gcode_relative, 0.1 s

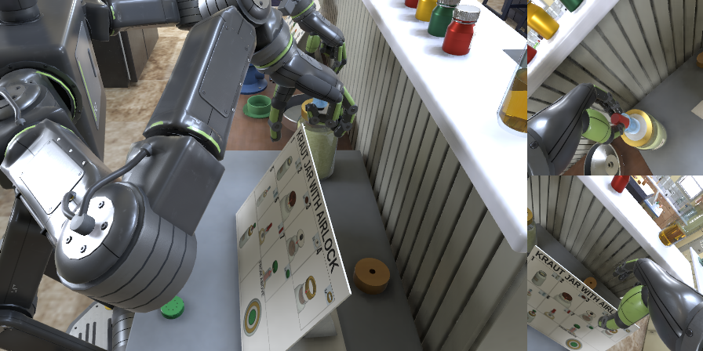R 427 -269 1195, 0 0 -100, 100 -5 0, 80, tips 15 -1 124, 24 94 126, 6 94 125, -10 40 66, -21 39 59. L 601 89 1098, -2 -2 -100, -91 42 1, 15, tips 15 -31 124, 24 -61 125, 6 -63 125, -10 -43 56, -22 -42 51. Base. Camera 228 -754 1540, 20 74 -64, 97 -26 0

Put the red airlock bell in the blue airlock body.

T1 G91 G1 X0.0 Y0.0 Z0.0 A0.0 B0.0 C0.0 S79.9
T2 G91 G1 X-0.2 Y-0.3 Z-2.8 A0.0 B0.0 C0.0 S0.9
